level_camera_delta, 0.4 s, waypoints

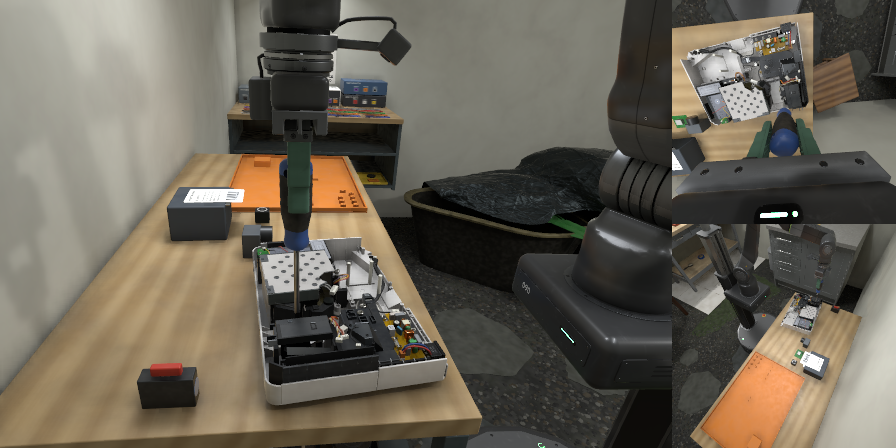R -33 146 399, 0 100 1, 11 1 -99, 33. Camera 379, 2 41 91, 100 -5 0

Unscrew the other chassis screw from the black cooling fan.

R499500499501597500467
